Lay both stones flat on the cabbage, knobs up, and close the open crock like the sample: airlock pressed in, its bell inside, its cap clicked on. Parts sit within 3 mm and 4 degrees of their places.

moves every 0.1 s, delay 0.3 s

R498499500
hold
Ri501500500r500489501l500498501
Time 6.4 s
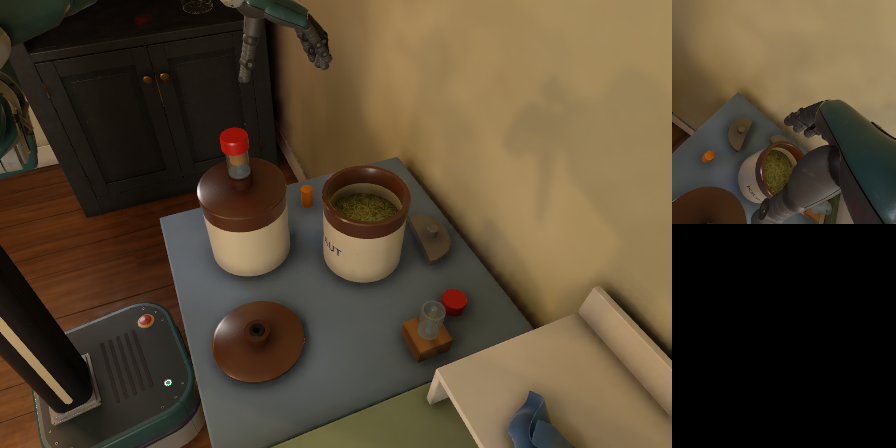C546 R479590424500600500587500550096t515488623i521606624m504606625r487607622l472604602e423536336

R499500501i502500500m501500500r500458494l502476507
Ri502500500m502500500r502437467l506446496
Rr503451448l507440468
Rr502479458l505463455
Rl501490466
hold
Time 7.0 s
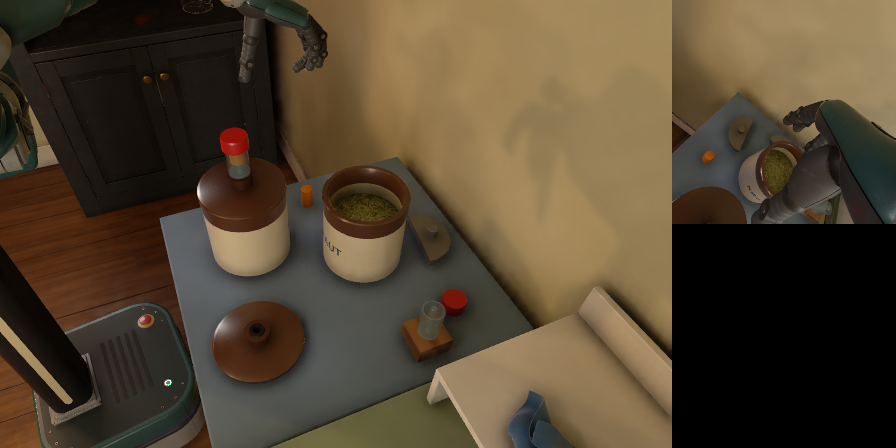C546 R479590424500600500587500550096t515488623i523605624m505606625r489549601l476560605e423536336

Ri500498501r500501495l500501494
R502502503t500506501i500491501m500494500
R508505507500502500500t500511501i500486501m500488500
R516509513500503500500t500512501i501488500m500488500e515500515
R524512518500504500500t500513500i501490500m500488500e525506519
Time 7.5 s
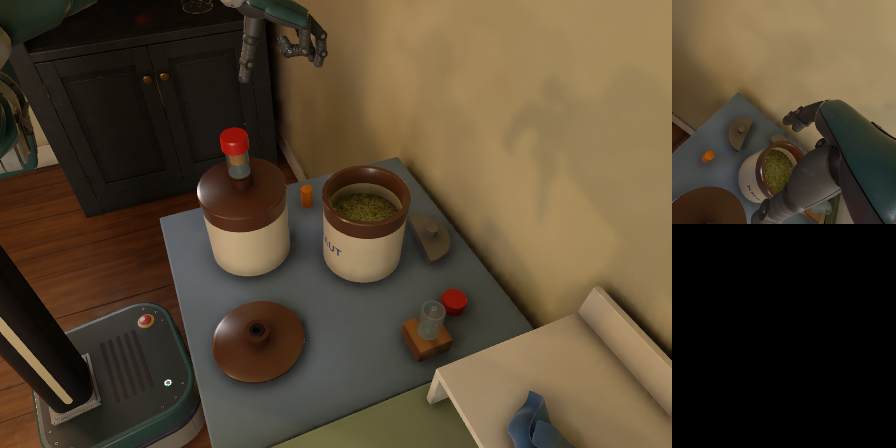C546 R479590424500600500587500550096t515488623i523604625m506606625r490540568l478538561e423536336

R529514521500505499500t500512500i500489500m500488500e531511521
R531515521500505499500t500513500i500489500m501488500e530510523
R530515520500505499500t500511500i500495500m501488500e528513523
R529515519500505499500t500512499i500496499m500495499r500500499l501501499e528517521
R529516519501505500500t500499500i500497500m500499500r500499500l501500500e529521521
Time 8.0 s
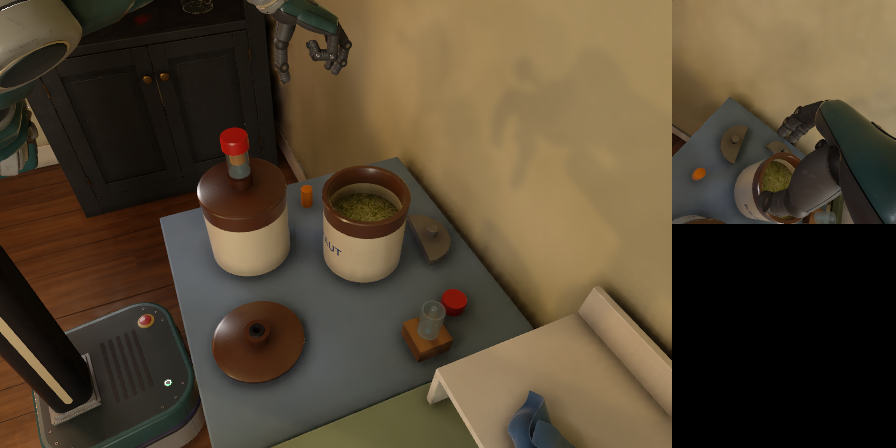C546 R491596432500600500590500544062t515508624i524583626m506586625r490540566l478539560e432537345

R529517521501505500500t500499500i500499500m500499500r500499500e526519524
R527516520500505499500t501513498i499493499m500491498r500500499l500500499e523518525
R524513518500504499500t500502500i500499500m500498500r500501500l500501500e520518522
R520509514501504499500t500508499i500495500m500496500r500501499l500500499
R515507510t499494501i500502500m500503501r500500501l500500501
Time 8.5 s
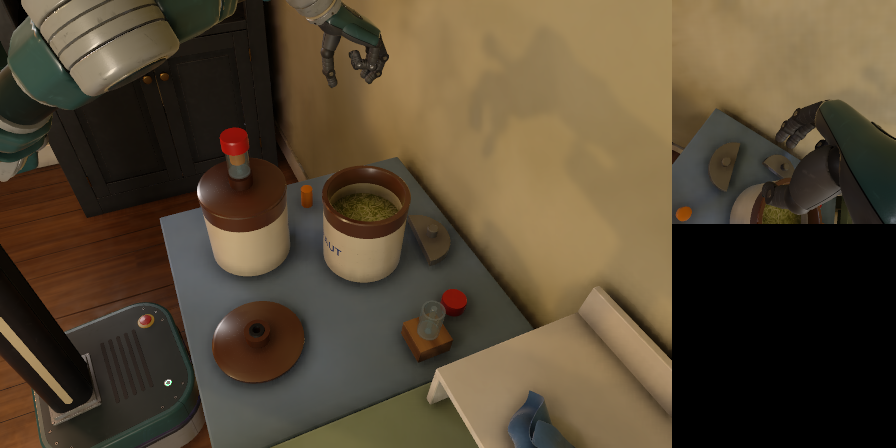C546 R508605443499600500594501535046t515516624i524577625m507578625r490540566l479539560e447545358

R508503506500501499500i500502500
hold
hold
R498500500
hold
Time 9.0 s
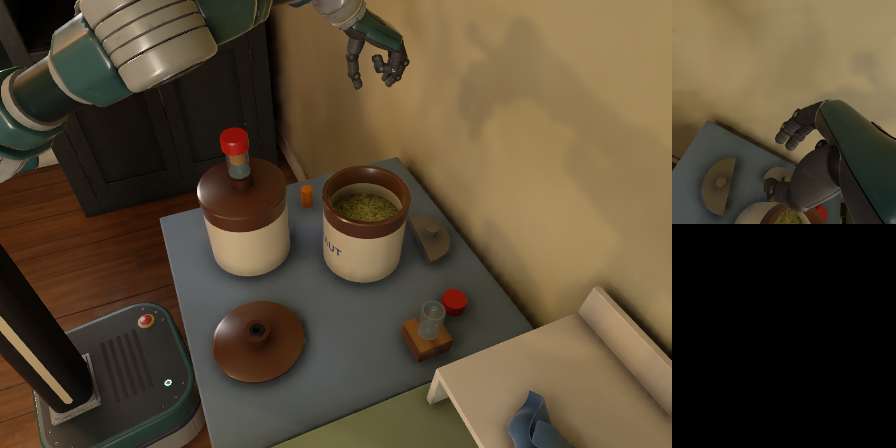C546 R516609448500600500595500531041t515519624i523575625m506575625r490540566l479539560e453550367

hold
hold
R497499501
hold
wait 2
R499501500
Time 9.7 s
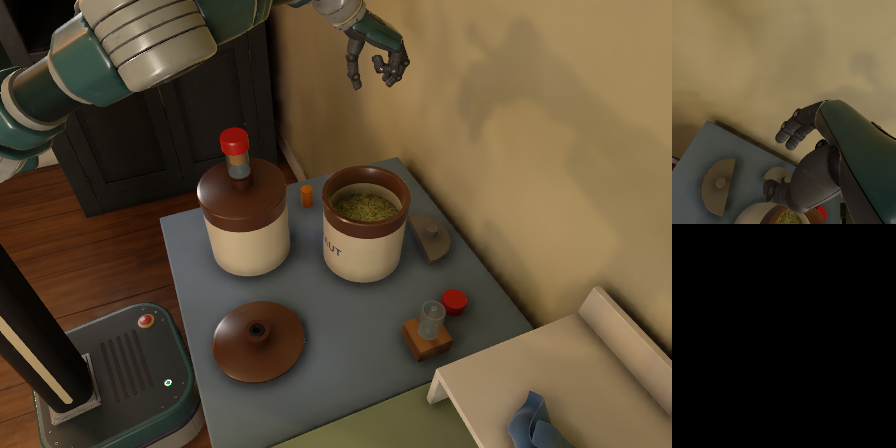C546 R516610448500600500595500531043t514518624i524576625m506576625r490540566l479539560e453550367

R499507500e502511500
R498515500e501519500
R498522500e501524500
R499525501e502524501
R499525501e502523501
R498522500e501522500
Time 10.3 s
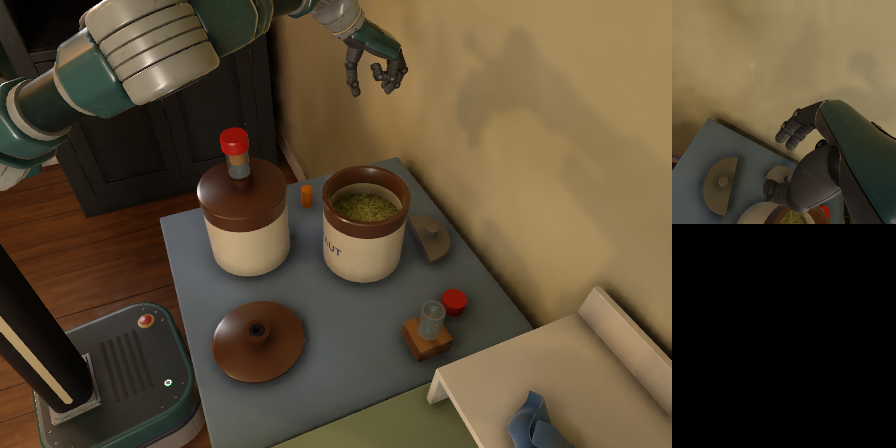C546 R516614448500600500595500531043t514518624i524576625m506576625r490540566l479539560e453554367

R498519500e501522500
R499518500e501522500
R499519500e501522501
R498520500e501522500
R498518500e501521500
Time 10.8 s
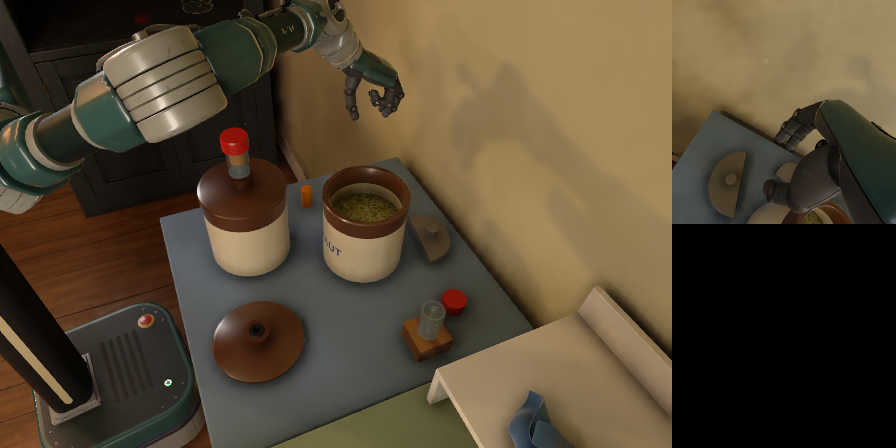C546 R516627448500600500595500531043t514518624i524576625m506576625r490540566l479539560e454565367

R499515500e500520501
R499509501e500516501
hold
hold
hold
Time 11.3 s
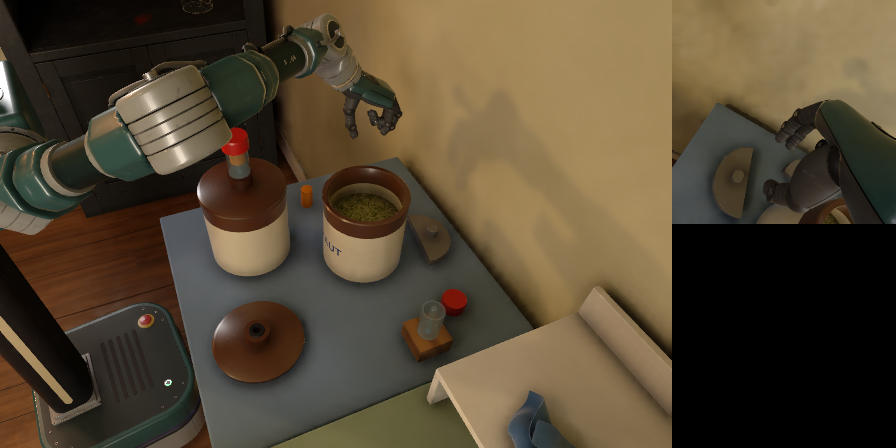C546 R516637448500600500595500531043t514518624i524576625m506576625r490540566l479539560e454576367

hold
hold
R498506500
R497512500
R498521499
R499526499
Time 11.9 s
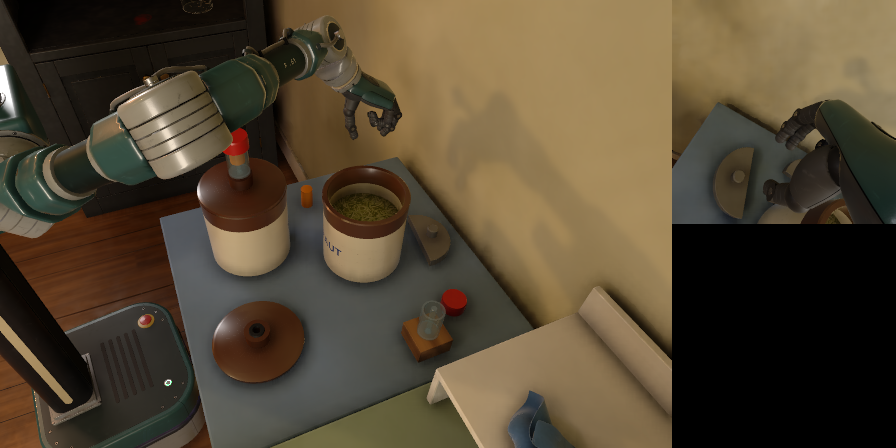C546 R516637448500600500595500531043t514518624i524576625m506576625r490540566l479539560e453578367

R499529500
R498528500
R498528500
R498528501500501500500
R498528501
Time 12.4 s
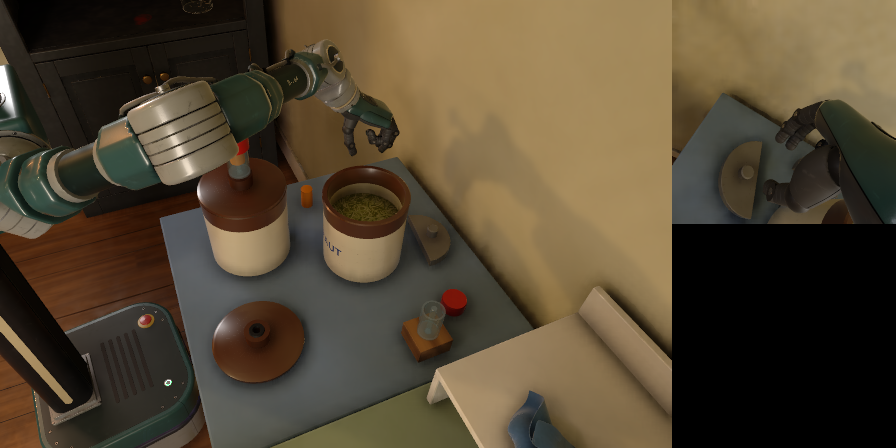C546 R516648448500600500595500531043t514518624i524576625m506576625r490540566l479539560e455581367

R499528500
R499526499
R498523500
R498517501
R498511501
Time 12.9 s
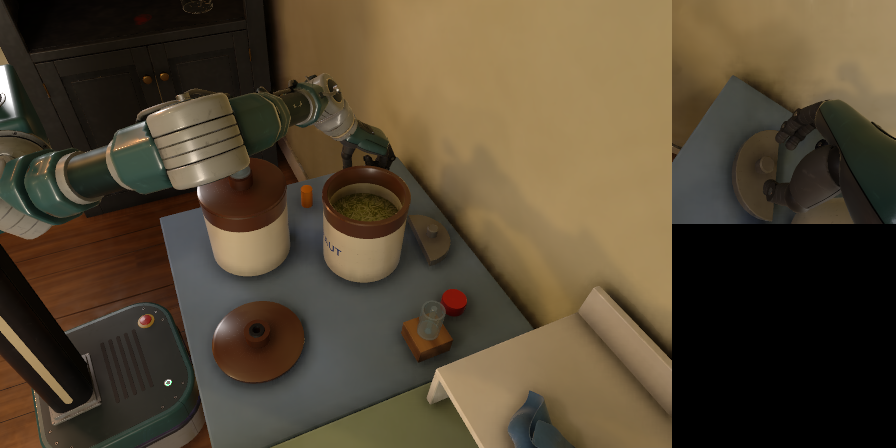C546 R516663448500600500595500530043t514518624i524576625m506576625r490540566l479539560e458586370

R499505500
hold
hold
hold
R500497501t501506500i500495500m500496500
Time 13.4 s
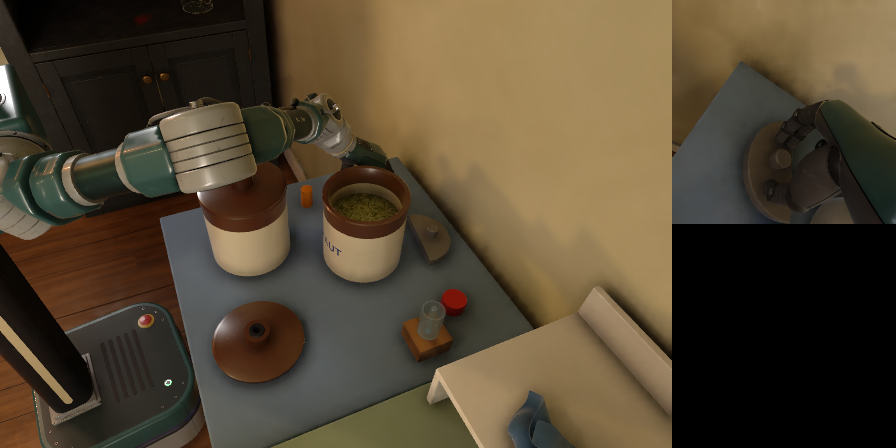C546 R516672448500600500595500530043t514518624i524576625m506576625r490540566l479539560e460589371

R501495501
Rm500495500
Rt500504500i500496500m500496500
Rt500504500i500496500m500496500
Rt500504500i500496500m500496500
Rt500504500i500496500m500496500
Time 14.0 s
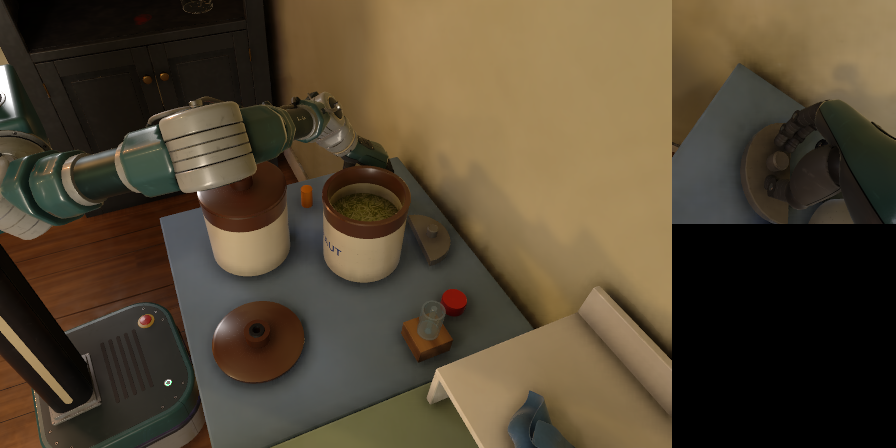C546 R516671448500600500595500530033t515523624i523571625m506572625r490540566l479539560e460589371

Rt500504500i500496500m500496500
Rt500504500i500496500m500496500
Rt500504500i500496500m500496500
Rt499504500i500496500m500495500
Rt499500500m500501500
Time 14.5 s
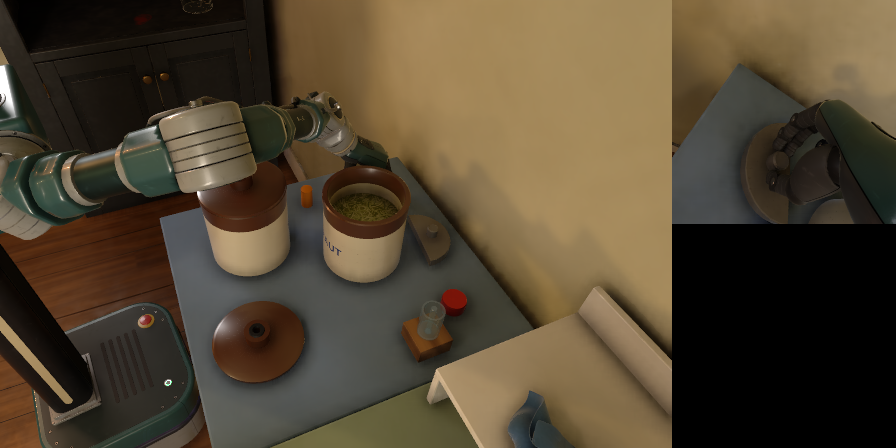C546 R516671448500600500595500530021t515529624i524565625m506565625r490540566l479539560e460588371

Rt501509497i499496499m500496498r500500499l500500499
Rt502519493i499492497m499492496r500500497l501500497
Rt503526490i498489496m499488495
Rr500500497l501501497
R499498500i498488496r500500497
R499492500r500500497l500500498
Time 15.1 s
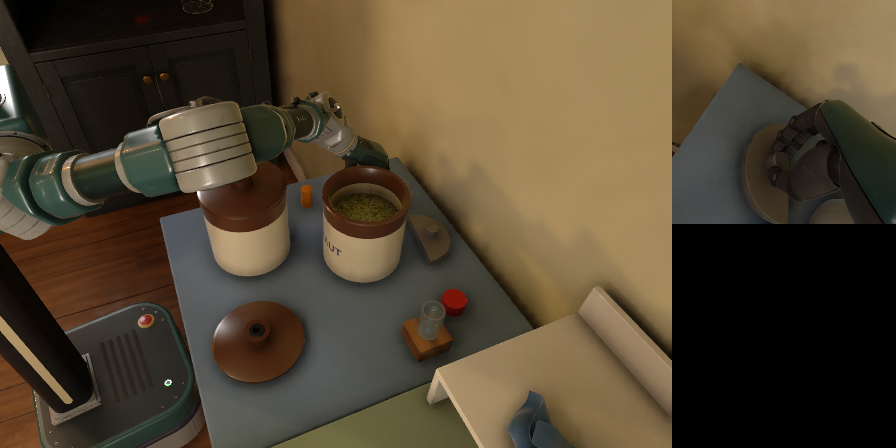C546 R516671448500600500595500530013t515533624i524561625m506562625r490540564l479539558e460589371

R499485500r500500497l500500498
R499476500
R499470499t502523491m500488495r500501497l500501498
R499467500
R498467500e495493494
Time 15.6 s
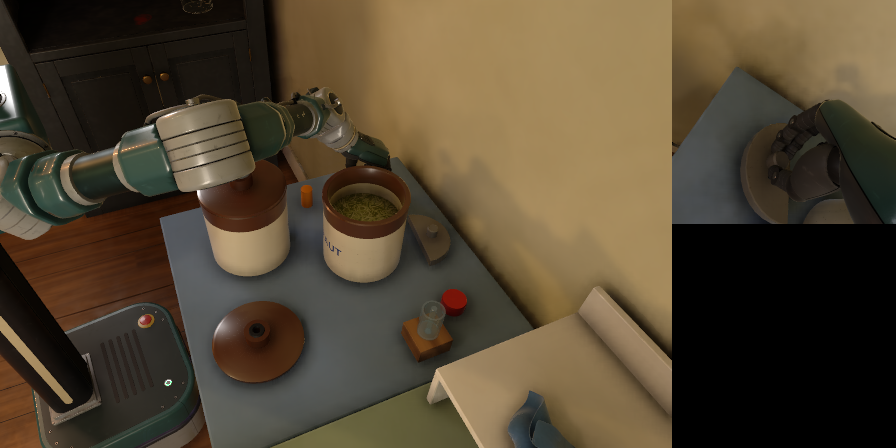C546 R516667448500600500595500530012t516534624i524561625m506562625r490540560l479540554e459587371

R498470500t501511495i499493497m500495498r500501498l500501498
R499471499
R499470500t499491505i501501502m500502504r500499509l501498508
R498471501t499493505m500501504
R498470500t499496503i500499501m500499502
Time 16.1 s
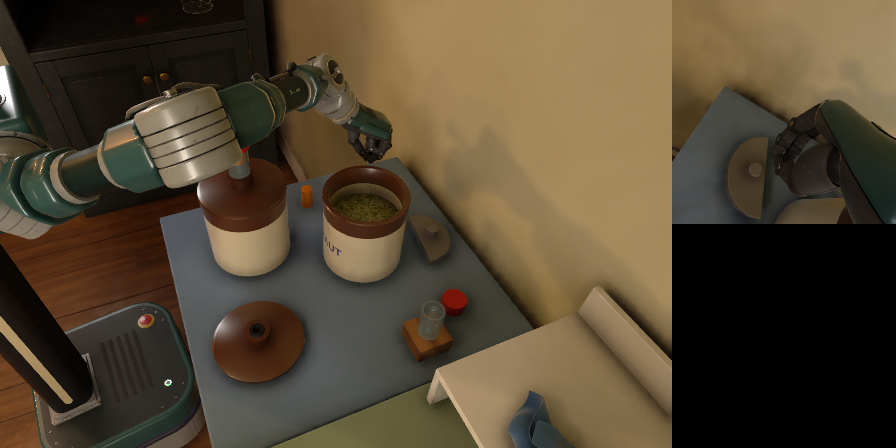C546 R516651448500600500595500530000t516547620i523555623m506553622r490541557l478541552e456582368

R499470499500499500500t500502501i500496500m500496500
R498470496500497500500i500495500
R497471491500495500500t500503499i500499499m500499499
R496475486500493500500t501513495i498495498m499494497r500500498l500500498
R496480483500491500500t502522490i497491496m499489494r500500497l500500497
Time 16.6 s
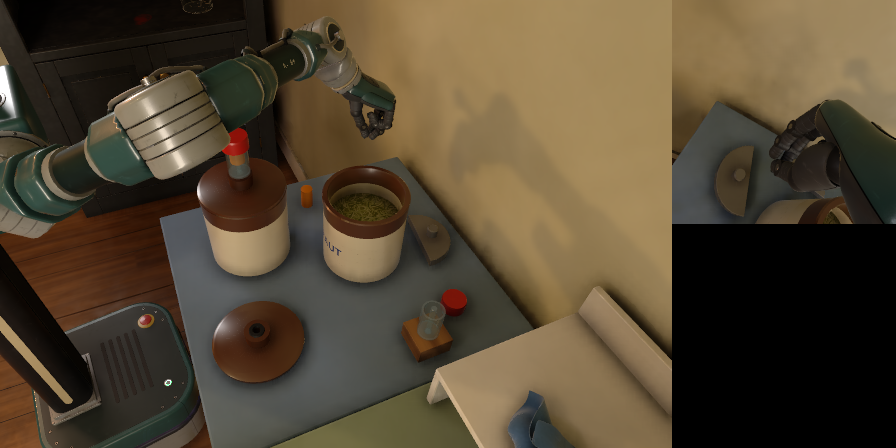C546 R516635447500600500595500531000t515542625i524553625m506552625r490540566l479539560e453577367

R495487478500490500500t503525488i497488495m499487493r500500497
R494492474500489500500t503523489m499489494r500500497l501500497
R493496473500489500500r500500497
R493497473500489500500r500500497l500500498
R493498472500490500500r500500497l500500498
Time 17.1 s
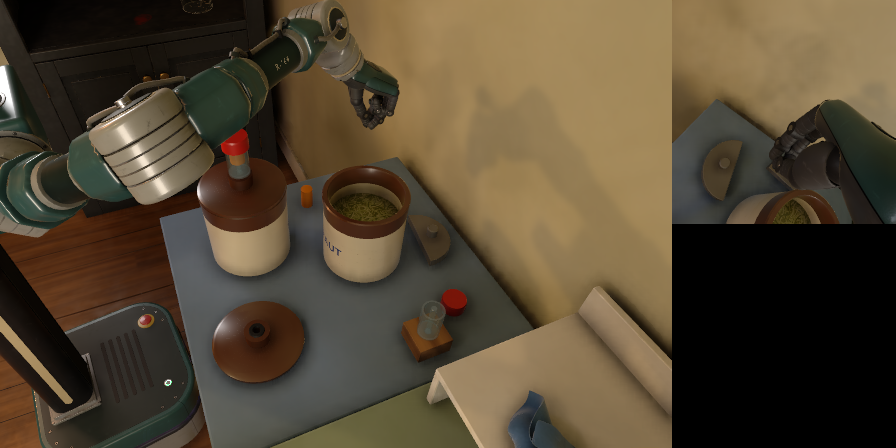C546 R514625438500600500589500545000t515546623i523552625m505549624r490540563l479539557e450577357

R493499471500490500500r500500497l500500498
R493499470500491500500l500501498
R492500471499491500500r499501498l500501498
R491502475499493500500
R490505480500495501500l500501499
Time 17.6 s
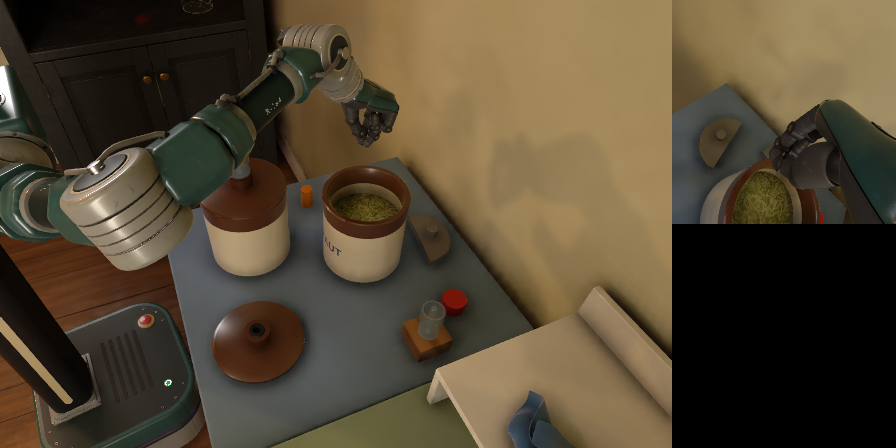C546 R511624423500600501579500561000t516547623i523552625m506549624r491540559l479539553e446584341

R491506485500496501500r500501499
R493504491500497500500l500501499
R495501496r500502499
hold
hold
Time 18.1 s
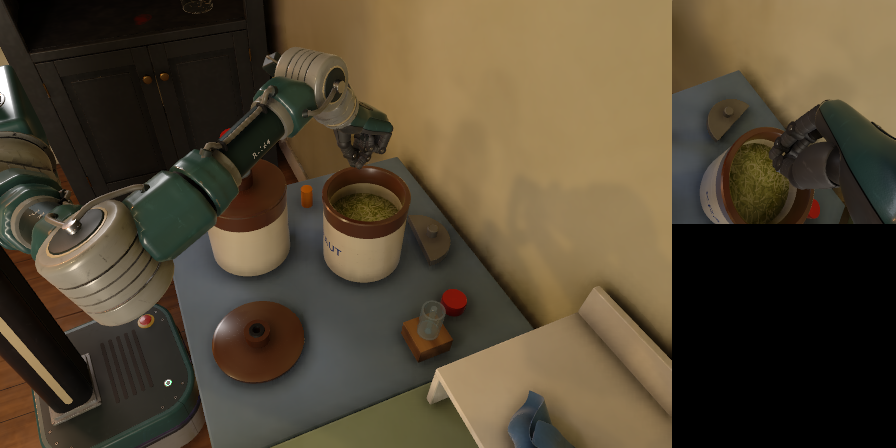C546 R507626411500600500572500570000t516547623i523552625m506549624r490541557l479541552e442592330

hold
R501500506500503500500t502517492i498492496m500494496e504500505
R503500514500506500500t501500498i500504499m501507500r500499502l500500503
R506501523500509500500t499479502i501515501m500519502r500498507l501498507
R508501528500512500500t499472502i502520501m501522501r500498509l500499505
R509502532499513500500i500517501m500519501r500499506
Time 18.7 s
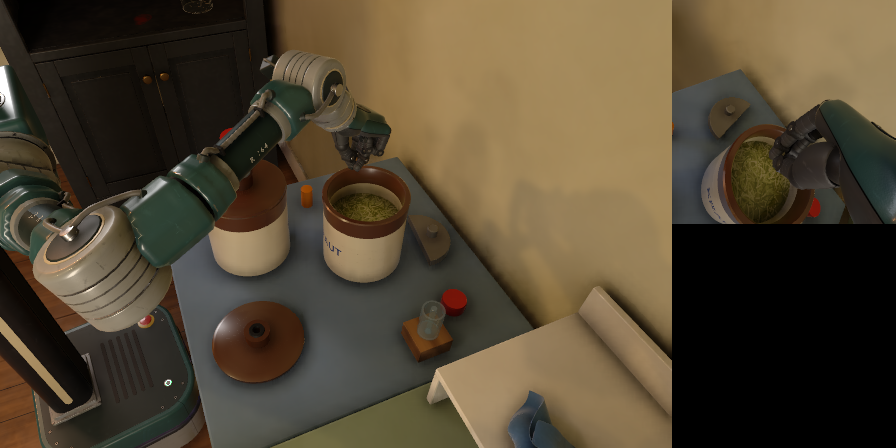C546 R507626411500600500572500569000t516547623i524553625m506549624r490543556l478541551e442593329

R509502534500513499500r500499503l500500502
R509502535500513499500r500500501
R508504534500513499500r500500501
R506509533500511499500l500500501e512492535
R505515531500510500500
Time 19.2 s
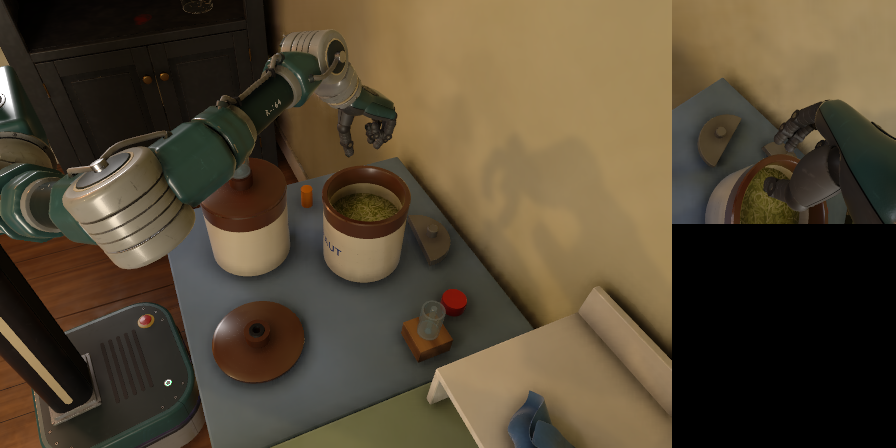C546 R512627426499600500585501552039t515520625i524574626m507574625r490540565l478540557e447584343

R503523526500508500500l500499501
R502529520500506499500
R501533514500504499500
R501535510501503500500
R500536505
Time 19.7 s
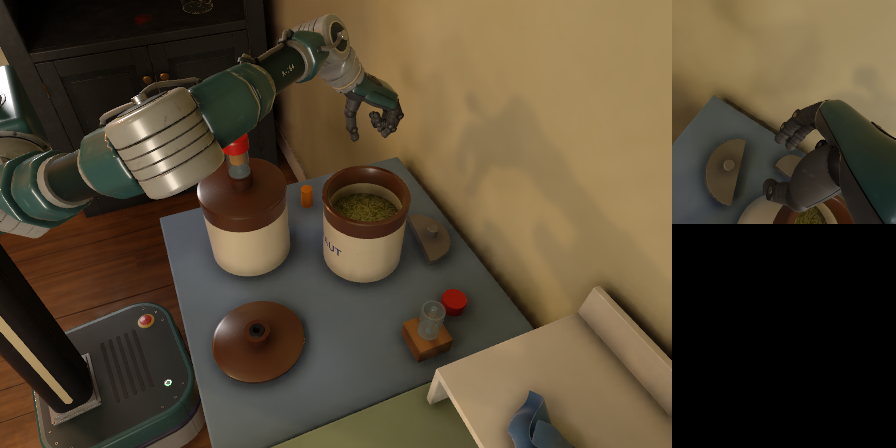C546 R516634443499600500594501535042t515519625i524575626m506576625r490540566l478540559e452579362

R498536501
R498535499500500499500
R498535499
R499531501
R500526502
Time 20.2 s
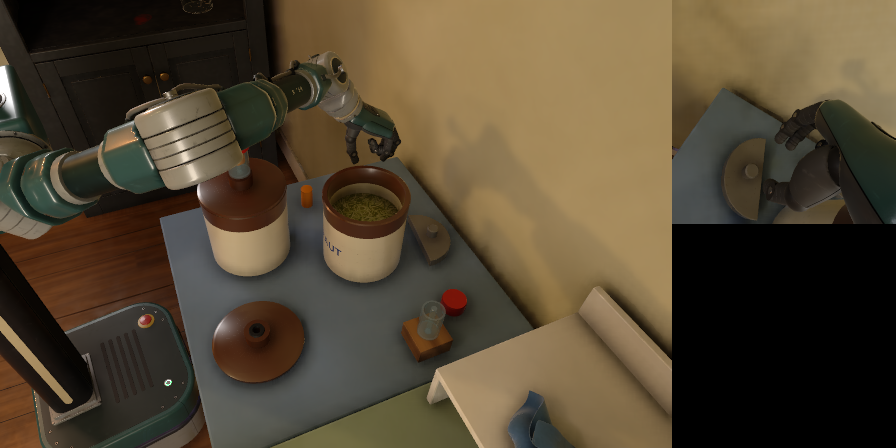C546 R517653447499600500595501530042t515519625i524575626m506576625r490540566l478539560e456583368

R500520501
R499515499
R498507499
hold
hold
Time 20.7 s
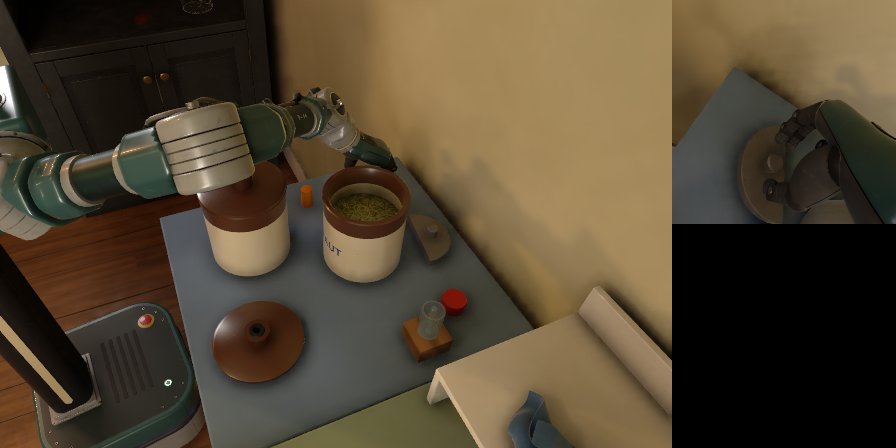C546 R517669447500600500595500530042t515519625i524575626m506576625r490540566l478539560e460588370

hold
R499502502
R498504503
R498504503e503506501
R498501501
hold
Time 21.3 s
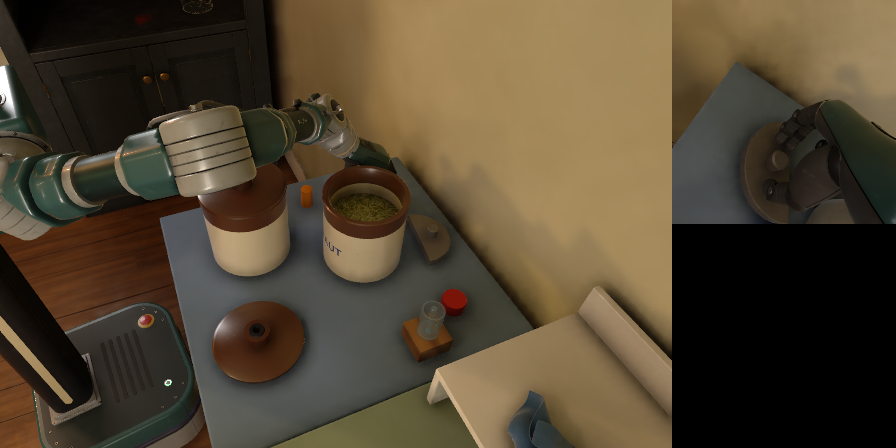C546 R517671447500600500595500530042t515519625i524575626m506576625r490540566l478539560e460589371

hold
Rt500501500i500498500
Rt500505500i500494500m500495500
hold
Rt500505500i500494500m500495500
Rt500505500i500494500m500495500
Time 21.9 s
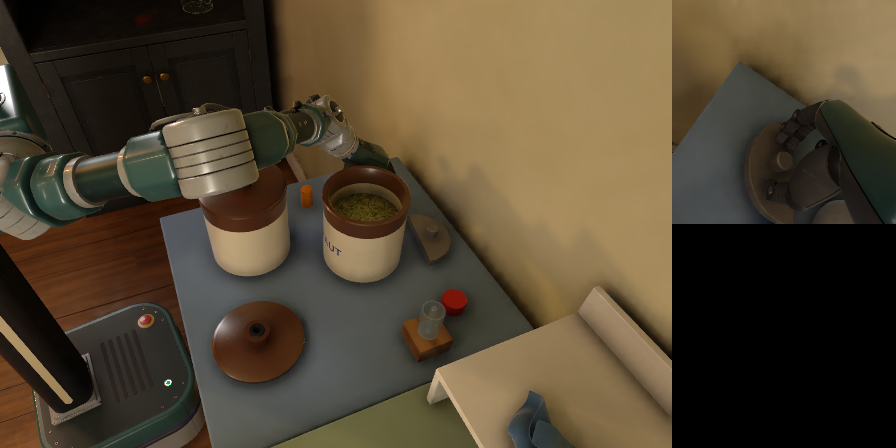C546 R517672448500600500595500530041t515519625i524575626m506576625r490540566l478539560e461590371

Rt500505500i500494500m500495500
Rt500505500i500493500m500495500
Rt500506500i500493500m500495500
Rt500506500i500493500m500495500
Rt500506500i500493500m500495500
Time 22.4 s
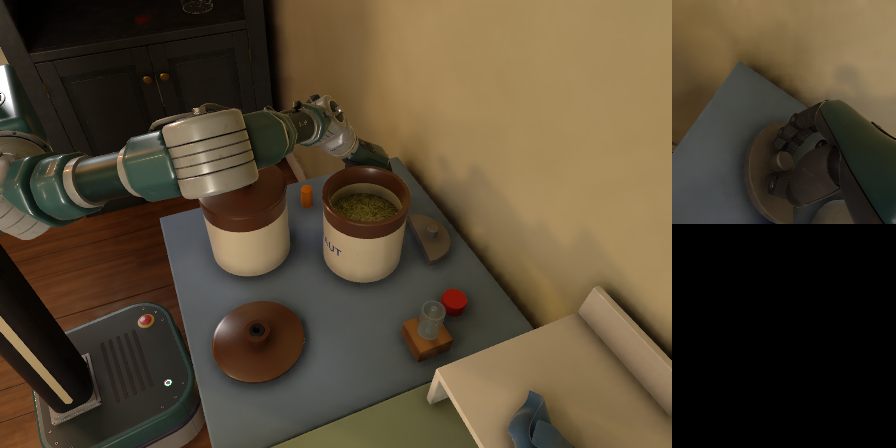C546 R517672448500600500595500530026t515525625i524565626m506567625r490540566l478539560e460590371

Ri500499499m500499500
Rt501518494i498490496m499492496r500500499l501500499
Rt504533485i496483492m499485492r500500497l501500497
Rt506541477i495477489m499480489
R499499500r500500497l501500497
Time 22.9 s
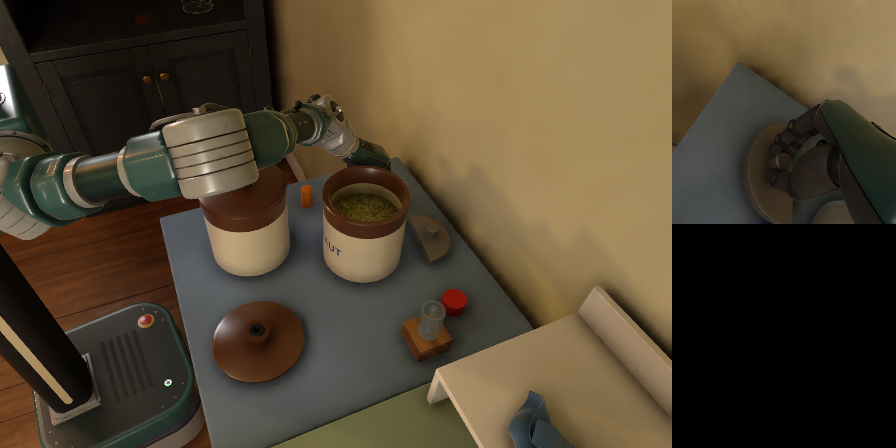C546 R517672448500600500595500530015t515531625i525558627m507562626r490540566l478539560e460590371

R499497501i495478490m498479489r500500497
R499496501t504536481i496480491m497480490r500500497l501501498
R498494501t505538480i495480491m497479490r500500497l500500498
R498494501t503531486i497483493m497483492r500500497l500500498
R499494501t507534484m495482491l500500498
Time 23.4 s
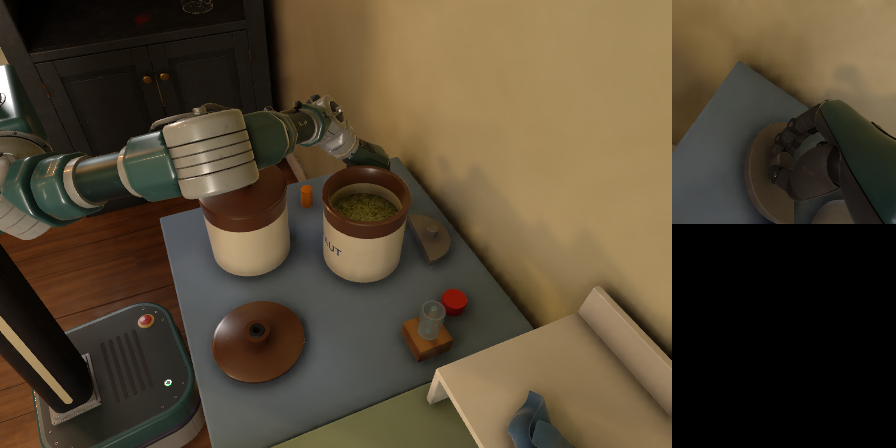C546 R517672448500600500595500530010t516534624i524557625m508562625r490540562l479539556e460590371

R499495500t509537481m496478488r500501498l500501498
R499495500t510540478i495488494m497475486
R498495500t509537480i496492496l500501499
Rt503531483i495487494m504473486r499501499l500501499
Rt502530483i495486493m500472486
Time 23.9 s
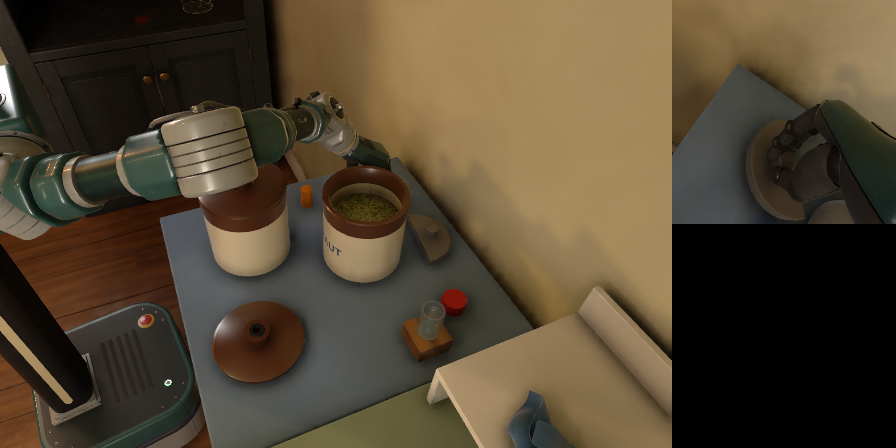C546 R517670448500600500595500530005t514536623i524548623m504564626r490540558l479540552e460590370

hold
Ri497489494m499467482r500502499l500501500
R499500500t509531483m499465480
R499502501
R499503501t506530484m498467481
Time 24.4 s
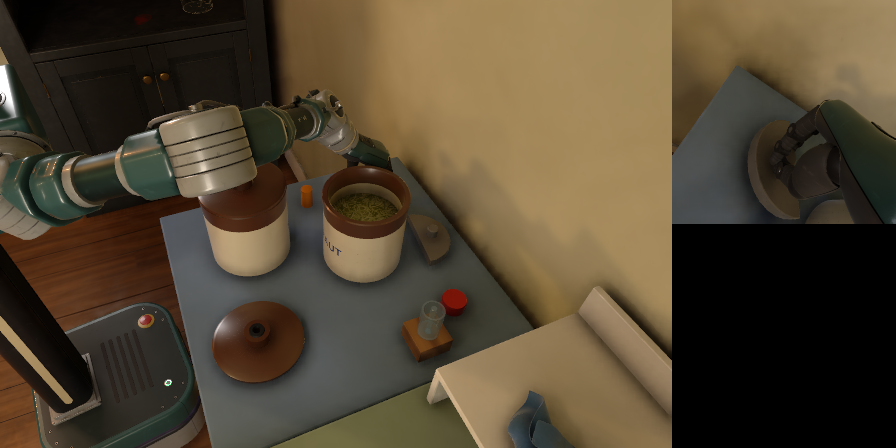C546 R517670448500600500595500530001t512541622i521546622m506568628r490541557l478541551e460589370

R499503500
R499503500
R499503500
R499502500
hold
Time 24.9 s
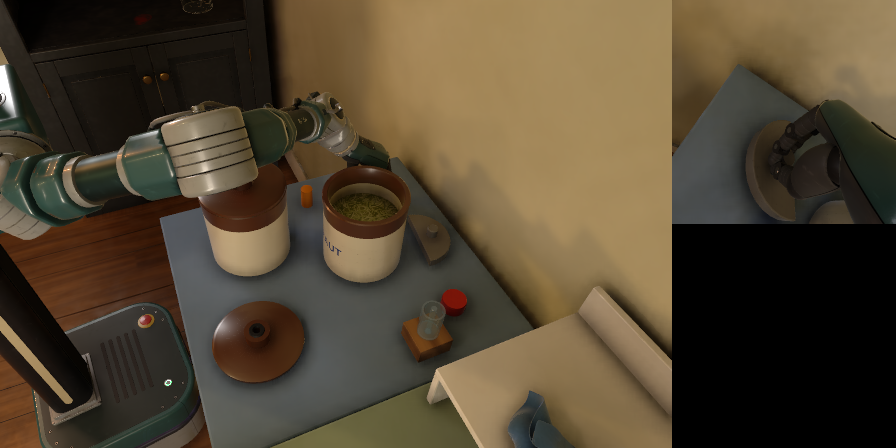C546 R517671448500600500595500530001t515539623i523545622m506566627r490543556l478542551e460590371

hold
R499502500t503524489i497493496m500478489
Rt501507498i499498499m500493498
Rt500499500i500501500m499500500
Ri500502500m499501500
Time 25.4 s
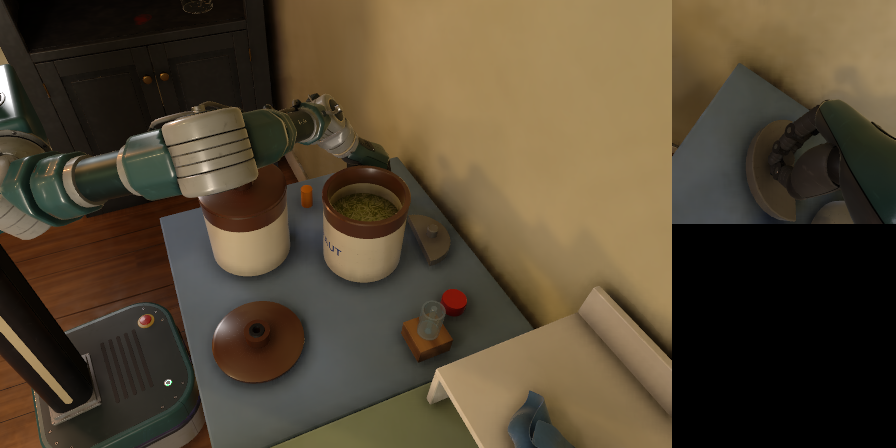C546 R517672448500600500595500530002t515538623i523545622m506565626r490543556l478542551e460590371

Rt500499499i500502500m500502500
Rt500499499i501503500m500502500
Rt500494500i502511501m500506500r500499502l500499501
Rt500488501i503520502m500511500r500497503l500498503
Rt500484501i501530502m500518499r500498506l501498506
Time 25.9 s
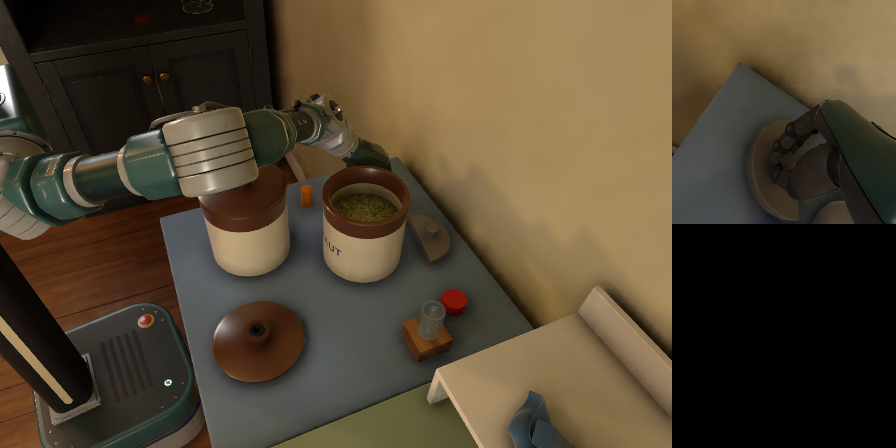C546 R517672448500600500595500530006t515535623i523546622m506567626r490543556l478542551e461590371

Rt500486501i497532501m501518499r500499504l500500504
Ri498515501m501514499r500500503l500500502
Ri499501501r500500502l500500502
Ri500494501m500498500r500500502
Rm500491501r500500502
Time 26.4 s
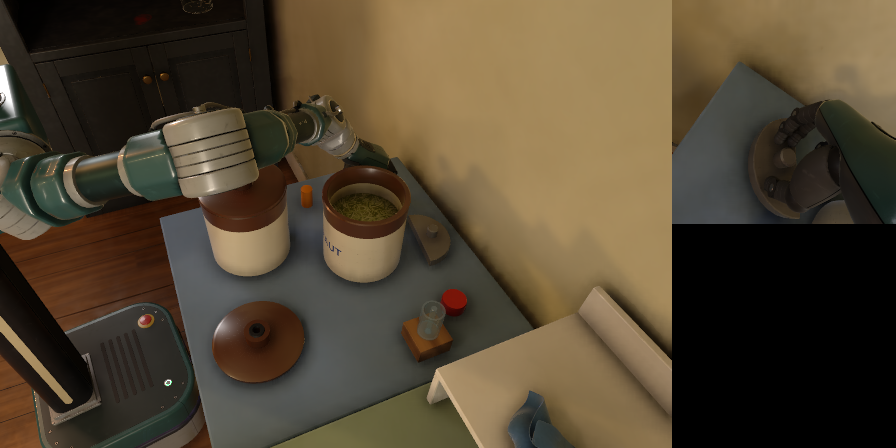C546 R517672448500600500595500530047t515519624i525578624m506584625r490540562l478540556e461590371

Rm500490501r500500502l501500501
Rm500499500r500500502l501499502
Rm500497500
Rt500504500i500498500m500497500
Rt501515498i500493499m500492499r500500498l500500498
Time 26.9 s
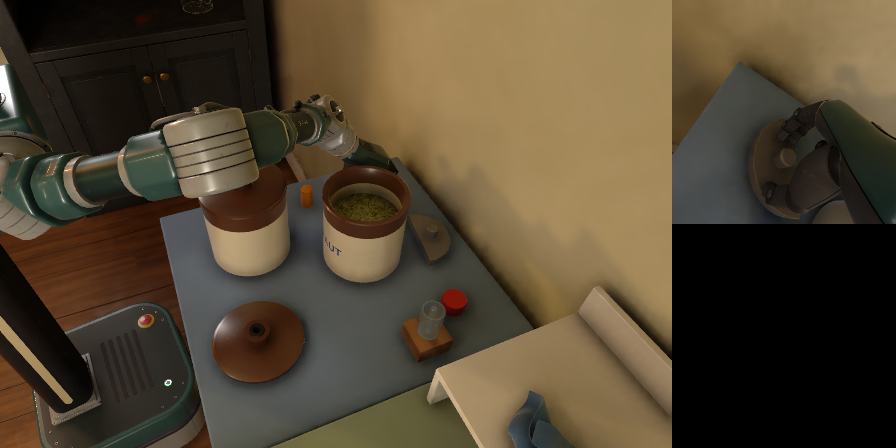C546 R517672448500600500595500530050t515516624i523578625m506583625r490540565l478540558e461590371

R499498500t502523495i499488498m500489498r500500497
R499491500t501514497i500493499r500500497l501500497
R499484499t499487502i501507501m500503501r500500502l500500501
R498481500r500500502
R497483500t499485502r500500502
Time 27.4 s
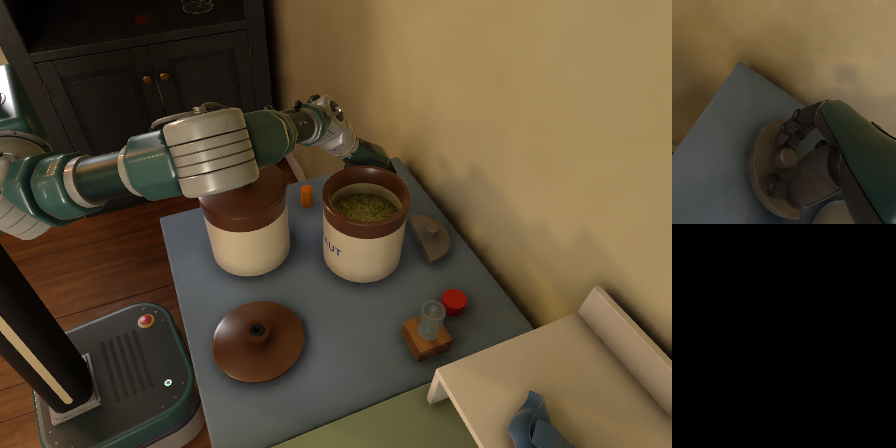C546 R517672448500600500595500530029t516529622i523571624m506575624r490540564l479539558e460590371

R497489501r500500501l500500501
hold
hold
R499500500
hold
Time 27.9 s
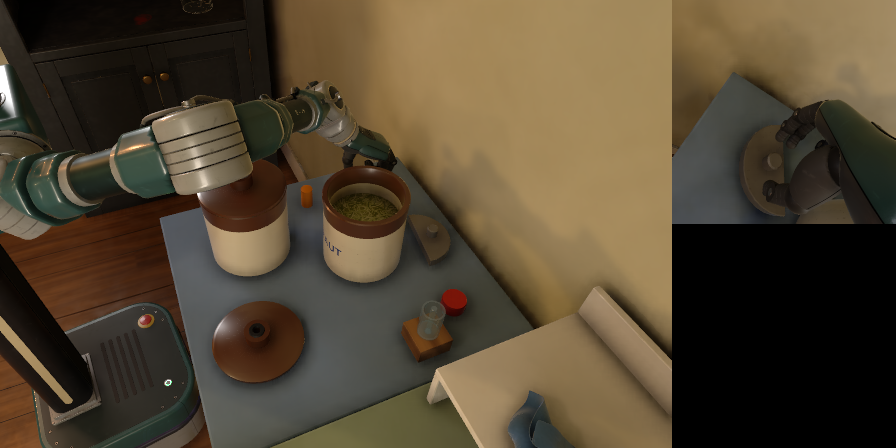C546 R516665448500600500595500530046t515517624i524577625m507578625r490540566l479539559e459587369

hold
Rt500499501i499502501m500499500
Rt500492502i498509502m499488495
Rt500482501i495519501m498472477
Rt500477498i494523498m500469459
Rt501481497i494517496m502481462
Ri496508497m501494476
Rt500495499m500499490
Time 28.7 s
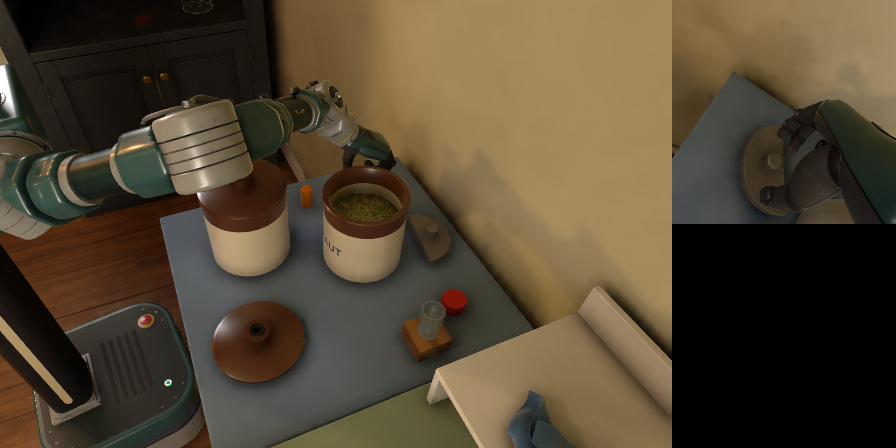C546 R516665448500600500595500530053t515507626i522589627m504562616r490540566l479539560e459587369

Rm500500495
hold
hold
R500500500500498500500t500501500i499500500
R501500500500497500500t500506501i500494500
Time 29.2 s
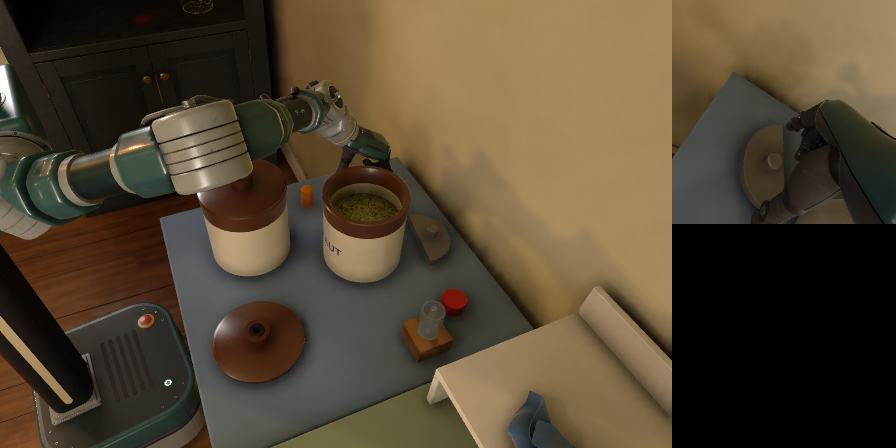C546 R516665448500600500595500530070t515488623i515601625m506543575r490540566l479539560e459587369

R502500500500495500500t500511501i500489500
R503501500500493500500t500515501i500489500
R503502500500492500500t500513501i500489500
R503504500500492499500t500512500i500488500
R502506500500494499500t500512500i500489500
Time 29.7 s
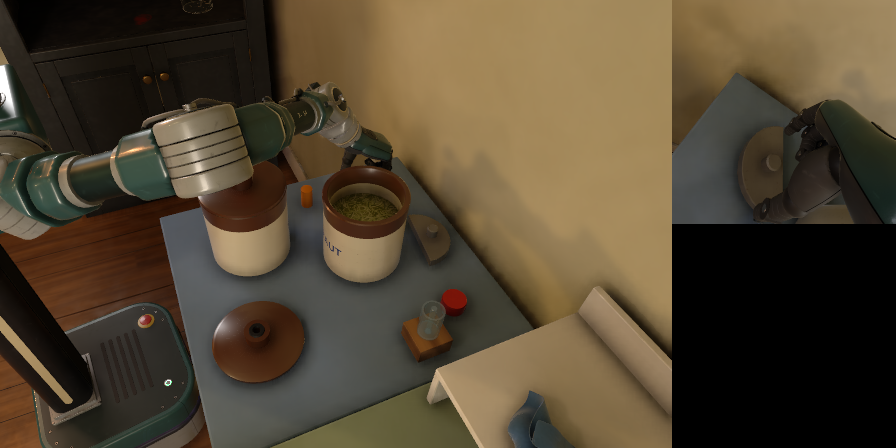C546 R517665448500600500593500536056t515497624i515592626m506543574r490540566l479539560e459588369

R501507500500496500500t500510500i500489500
R500508500t500510500i500495500
R499508500500499500500t500500499
R498507501t501509499i501488498m500500499r500500499l500500499
R498506501t500501500i500497500m500501500r500501500l501500500
